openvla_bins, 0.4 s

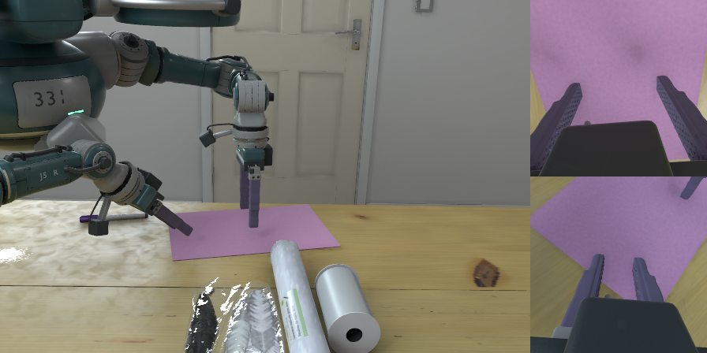R -159 91 970, 47 51 72, 72 24 -65, 30. L -32 69 1035, -3 94 34, 22 33 -92, 80. Camera 452, 2 -94 -33

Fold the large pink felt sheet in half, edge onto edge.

128 128 128 128 128 128 97 137 140 90 134 128 128 127
